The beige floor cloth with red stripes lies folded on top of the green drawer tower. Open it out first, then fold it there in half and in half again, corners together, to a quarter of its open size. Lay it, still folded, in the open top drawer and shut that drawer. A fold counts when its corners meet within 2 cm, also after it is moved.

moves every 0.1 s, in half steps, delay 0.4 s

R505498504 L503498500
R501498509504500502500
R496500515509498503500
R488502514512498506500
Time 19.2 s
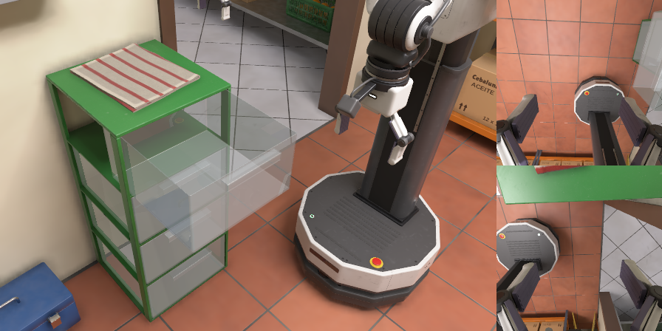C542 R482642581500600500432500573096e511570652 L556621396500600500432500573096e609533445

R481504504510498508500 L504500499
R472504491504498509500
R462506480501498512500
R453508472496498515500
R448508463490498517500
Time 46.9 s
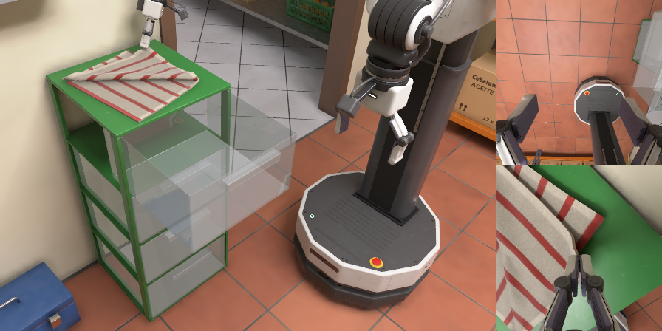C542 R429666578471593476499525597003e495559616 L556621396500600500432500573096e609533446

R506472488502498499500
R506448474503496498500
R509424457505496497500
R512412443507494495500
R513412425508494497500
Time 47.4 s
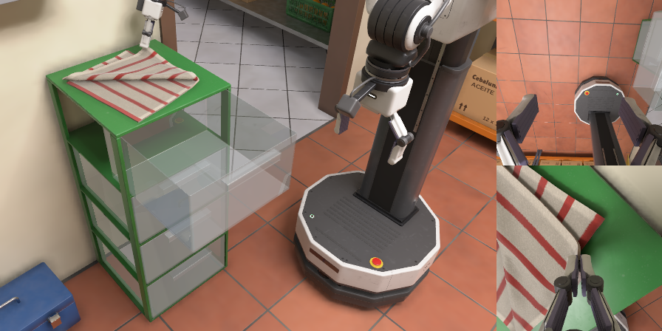C542 R429664577471593476499524597003e495558616 L555621397500600500432500573096e609533446

R513420410508494497500
R514436398507494495500
R514450388507492495500
R514470383507492495500
R515484382505494497500
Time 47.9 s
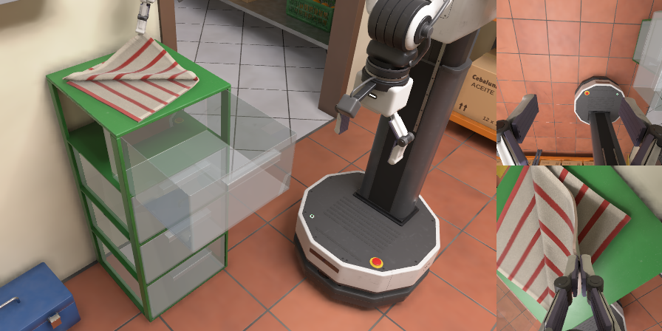C542 R430644560475595481495518598003e497544604 L556621396500600500432500573096e609533446

R515502382504494495500
R515516382504494495500
R513536386505494497500
R512552392503494498500
R511564404503492498500
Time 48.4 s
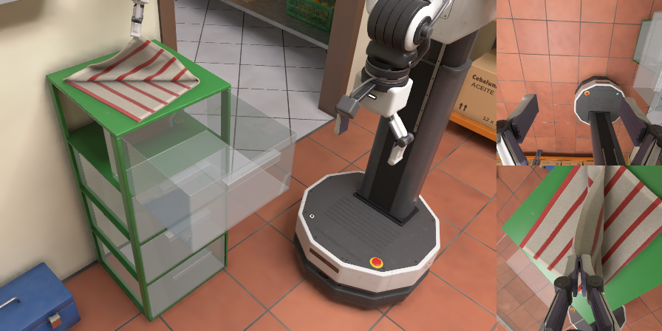C542 R433638530480597486491512599003e500540573 L556621396500600500432500573096e609533446

R509572418503494498500
R508576438502496499500
R507576454502496499500
R504564468
R504552478500498500500
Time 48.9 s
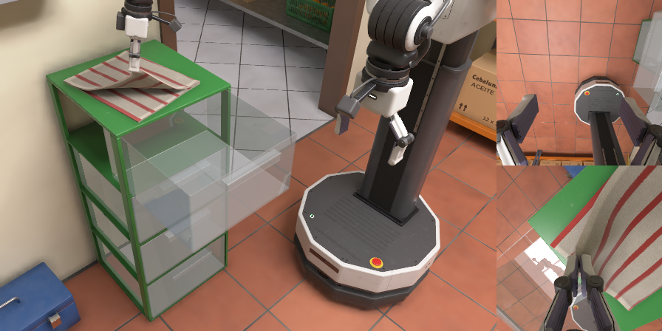C542 R435649505484598490486508599003e502554551 L556621396500600500432500573096e609533446

R502528489
R503510498
hold
hold
hold
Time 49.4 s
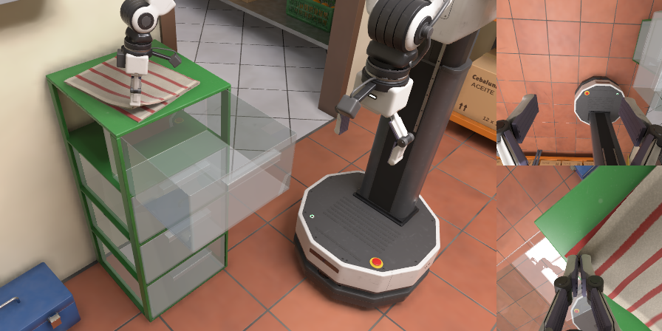C542 R436667494486599491484507598003e503578540 L556621396500600500432500573096e609533446

hold
R502500506
hold
R502498503
hold
hold
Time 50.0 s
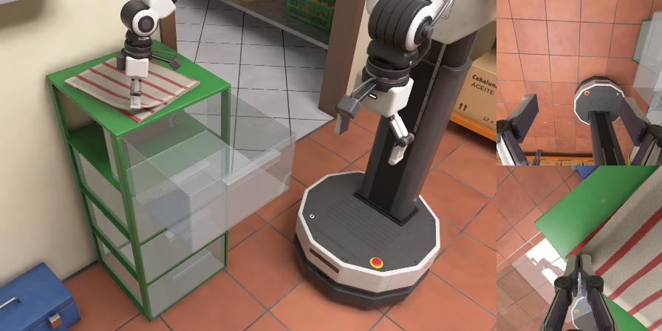C542 R436667494486599491484507598003e503578540 L556621396500600500432500573096e609533446

hold
R506510498
R507520493500500500519
R507516485
R507498483498500501522
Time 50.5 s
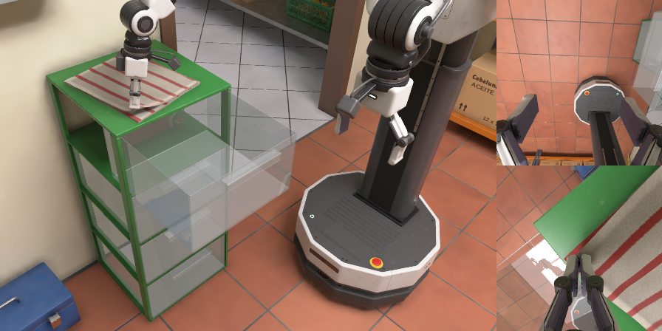C542 R436667495486599491484507598003e503579540 L556621396500600500432500573096e609533446

R509476484498498501500
R509458491503492500504
R511460502510476500500
R516476513514460500503
R519492521519450499500
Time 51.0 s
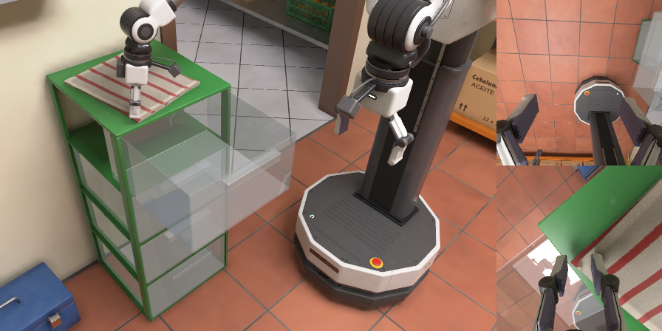C542 R436669491486599490483507598030e504583538 L555621396500600500432500573096e609533446

R517498525519448499504
R517504525519448499500
R517504525519448499503
R519504523520448498500
R518502522519452499500
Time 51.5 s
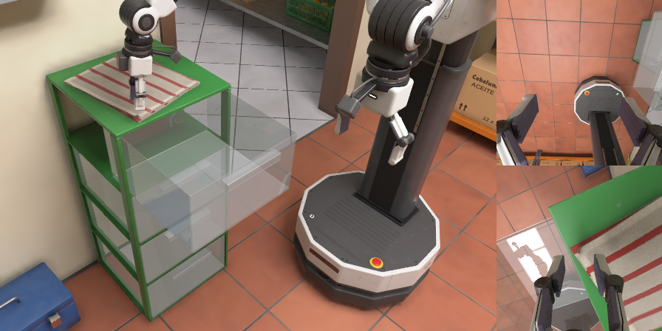C542 R439664493488599498451495587041e505579537 L556621396500600500432500573096e609533446

R512502514512470499500
hold
R505498504
R505498504500500500500
hold
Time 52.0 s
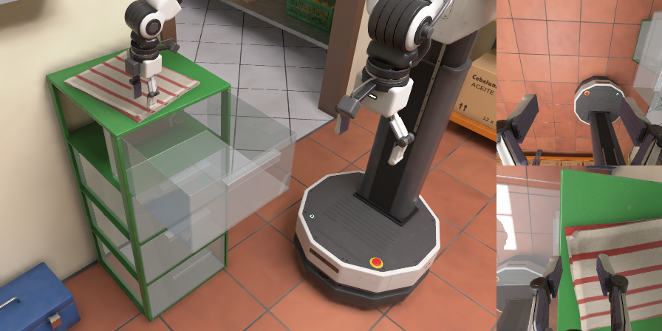C542 R442665498488599508420485559044e506576536 L556621396500600500432500573096e609533446

hold
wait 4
R506516501
R504536499
R503544500
R502534503500500500485
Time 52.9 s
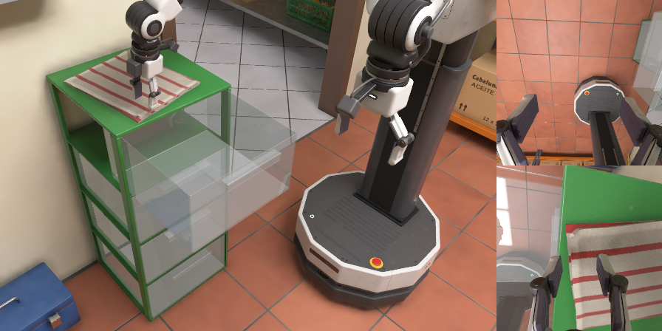C542 R442665498488599509420485558044e506576536 L556621396500600500432500573096e609533446

R500518507
R495504511500500503470
R490496514
R492494513500500500492
R495494511500500500493
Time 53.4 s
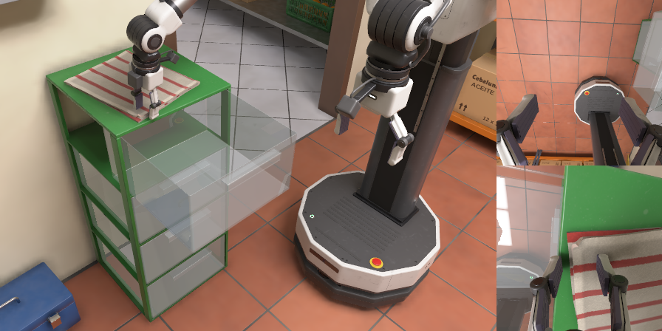C542 R442674498488599509420485558040e506585536 L556621396500600500432500573096e609533446

R500492507
R503490505
R505484504
R499466508498500504500
R490444517494500509500
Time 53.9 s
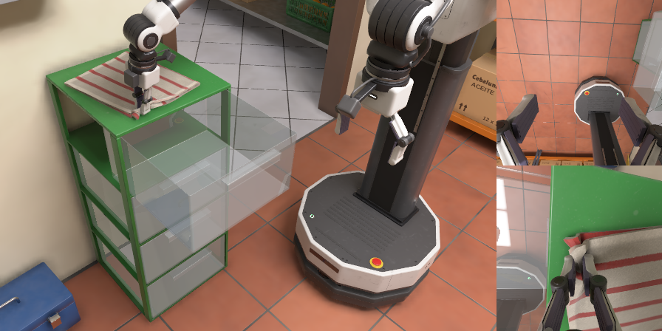C542 R439673500488599509420485558009e505587537 L556621396500600500432500573096e609533446

R478422528490500514500
R466408536490500517500
R452410546491498518500
R439422552491498518500
R427438563489498520500
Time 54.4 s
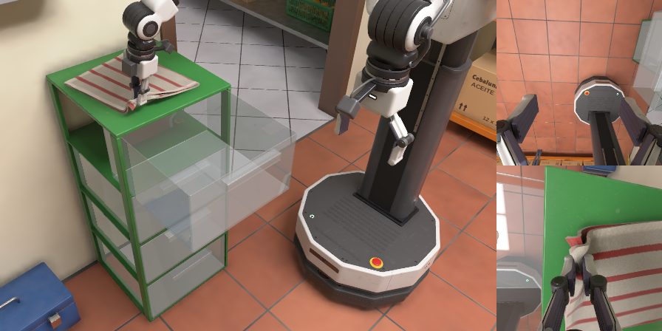C542 R437665502483598506421483558009e504578538 L556621396500600500432500573096e609533446

R420456568489500520500
R415480571490500521500
R415502571489498522500
R420530568489498522500
R429550562489500522500
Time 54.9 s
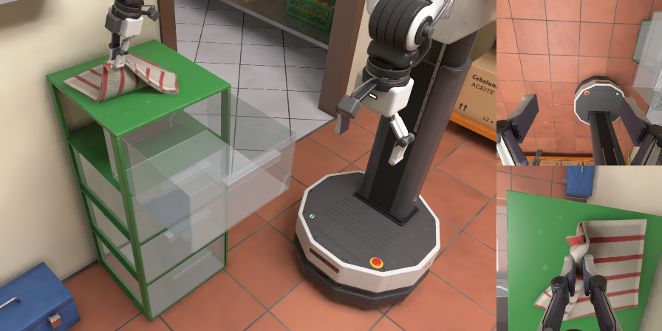C542 R421646515468595497423476559009e501558551 L556621396500600500432500573096e609533446

R445564548491500518500
R459570536493500515500
R473564524495500511500
R484552516499498508500
R496530508499498506500
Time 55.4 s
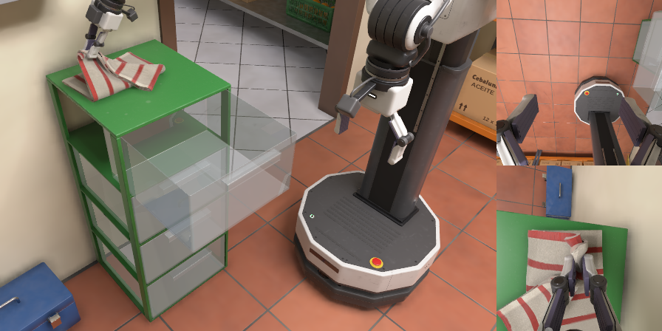C542 R399654533451586487428468562008e492571565 L555621397500600500432500573096e609533446

hold
hold
hold
hold
hold
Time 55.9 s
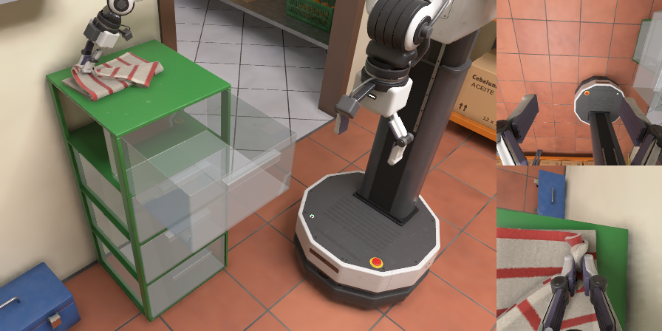C542 R393665536447583484429466562008e491585566 L555621396500600500432500573096e609533446

R504496499
R506496498
hold
hold
hold
hold
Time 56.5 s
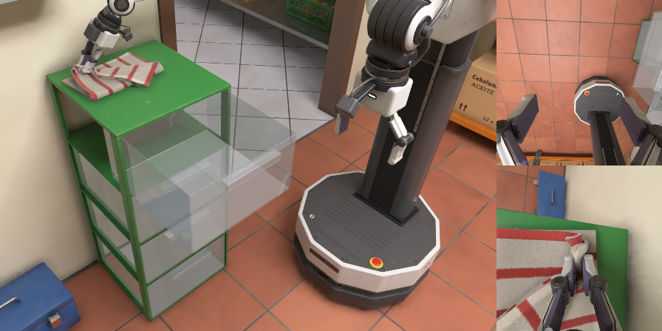C542 R393665536447583484429466562008e491585566 L555621396500600500432500573096e609533446

R521476488502500496500
R538456474504498492500
R554442458504496488500
R564444453506494484500
R567452449506494481500
R568464450506494481500
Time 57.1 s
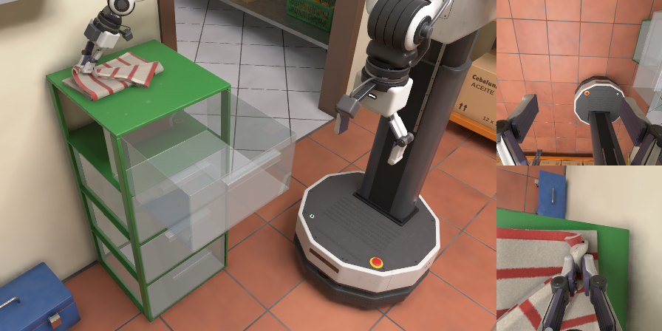C542 R395663534448584485428467561008e492578565 L555621397501600500432500573096e609533446

R563480454506494481500
R550492463504494485500
R509504496503494498500
R467514530501492512500
R445526551500492517500
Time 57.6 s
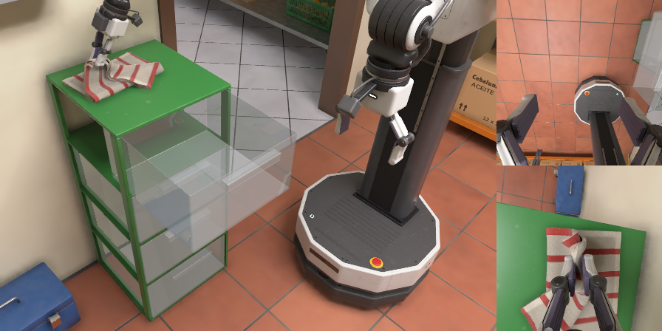C542 R409652523459590486422474557008e495565560 L556621396500600500432500573096e609533446

R443532552499494520500
R450536544500496517500
R459536536500496514500
R469536529499496513500
R476532524500496510500
